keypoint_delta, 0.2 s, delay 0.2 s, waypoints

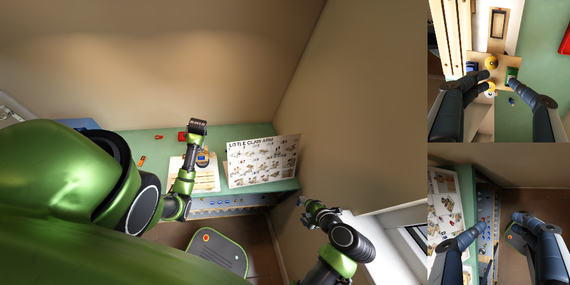R 385 673 139, 13 97 22, 21 19 -96, 41, tips 0 -30 145, 12 28 147, -12 29 147. L -78 692 499, 1 100 -7, -10 7 99, 32, tips 0 25 146, 12 -24 146, -12 -24 146. Base. Camera 1655, 0 79 61, 100 0 0

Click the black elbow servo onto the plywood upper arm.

R500500500501501496499500505t500501500i500500500m500501500 L499492502500501504501500495t500501499i500500500m500501500 B500500500
